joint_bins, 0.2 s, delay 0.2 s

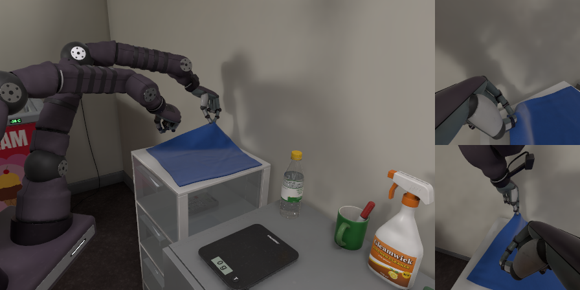R joints -83 57 -23 64 27 36 22, 325 495 110, -33 37 -87, 75 66 0, 0, tips 15 39 139, 15 47 140, 7 38 66, -10 36 57, -23 35 52. L joints 93 9 58 86 -10 38 9, 482 653 111, 24 -25 -94, -73 -69 0, 0, tips 16 -34 139, 16 -49 139, 7 -37 66, -9 -36 57, -23 -35 52. Torso joints 383. Camera 705 -570 509, -15 91 -38, 99 17 2

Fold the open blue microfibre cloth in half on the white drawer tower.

118 137 125 131 129 115 137 2 127 113 131 127 142 132 128 127 131 128 126 132 128 128 131 129 128 128 129 129 127 127 0 128 128 128 128 128 128 128 128 128 128 128 128 128 128 128 128
